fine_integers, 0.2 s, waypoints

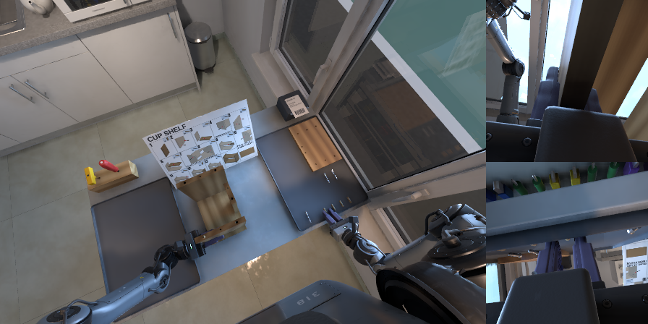R 138 -397 22, 77 0 -64, 0 100 0, 17. L 247 59 126, 0 -100 2, 100 0 0, 20. Base. Camera 208 -21 962, 30 -13 -94, -40 -92 0
13787,-39710,2244,15,22695,-36,1745,24739,5919,12592,11971,11975,-12187,2029,0,0,0

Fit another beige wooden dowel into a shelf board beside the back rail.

13920,-39669,2246,9,22697,-53,1269,24801,5906,12709,11985,12017,-12196,0,-14,-2,1
